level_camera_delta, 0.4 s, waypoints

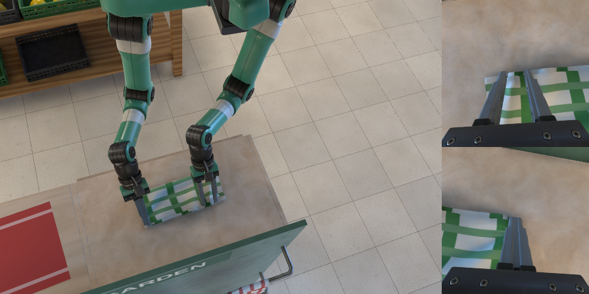R -131 1330 399, 28 76 -59, -91 0 -42, 0. L 66 1321 470, 18 85 -50, -94 0 -34, 30. Base. Camera 2488, 7 89 45, 100 -8 0

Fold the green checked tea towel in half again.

R500502500500500500501 L500503500500500500490 B500500500
